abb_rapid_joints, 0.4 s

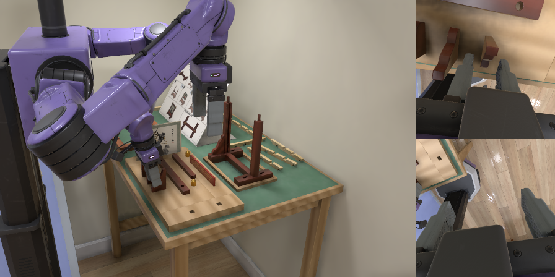R joints 170 90 42 122 -2 -158 106, 349 -383 363, 0 0 -100, 0 -100 0, 94. L joints 98 -7 61 113 -82 -80 157, 281 -70 45, 20 4 -98, 19 -98 0, 34. Torso joints 845. Base. Camera 141 -1060 653, 27 86 -43, 96 -29 3
T_ROB_R: MoveAbsJ [170.4,89.9,41.6,122.1,-2.5,-158.3,105.6], vmax, fine, tool0;
T_ROB_R: g_MoveTo 94.0;
T_ROB_L: MoveAbsJ [97.8,-6.7,61.0,113.4,-81.7,-79.9,157.1], vmax, fine, tool0;
T_ROB_L: g_MoveTo 34.1;
Set_torso [845.5];
Set_base [0.0,0.0,0.0];

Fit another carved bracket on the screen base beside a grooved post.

T_ROB_R: MoveAbsJ [170.4,90.1,41.5,122.3,-2.6,-158.3,105.6], vmax, fine, tool0;
T_ROB_L: MoveAbsJ [95.6,-7.7,59.0,111.7,-84.4,-78.7,157.4], vmax, fine, tool0;
Set_torso [846.4];
Set_base [0.2,0.0,0.0];
